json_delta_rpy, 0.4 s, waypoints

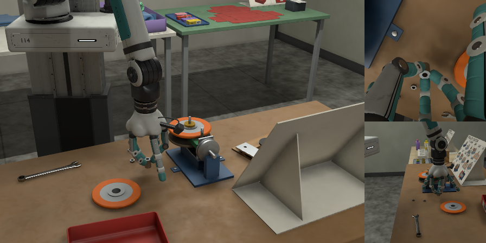R 432 320 49, 0 0 -100, 9 -100 0, 13, tips 0 -13 146, 100 -33 140, 8 11 146, -9 13 146, -90 -30 145. Camera 1439 381 664, -89 3 -45, 3 100 1

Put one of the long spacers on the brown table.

{"arm": {"position": {"x": 0.0, "y": -1.3, "z": -11.8}, "rotation": {"roll": 0.1, "pitch": -0.1, "yaw": 0.0}, "grip": 0.00, "thumb": {"thumb_x": 0.0, "thumb_y": 7.4, "thumb_z": -3.6}, "index": {"index_x": -0.1, "index_y": 0.1, "index_z": 0.5}, "middle": {"middle_x": -6.0, "middle_y": -6.0, "middle_z": -4.0}, "ring": {"ring_x": 4.8, "ring_y": -5.6, "ring_z": -3.2}, "little": {"little_x": 0.3, "little_y": 0.0, "little_z": 0.1}}}
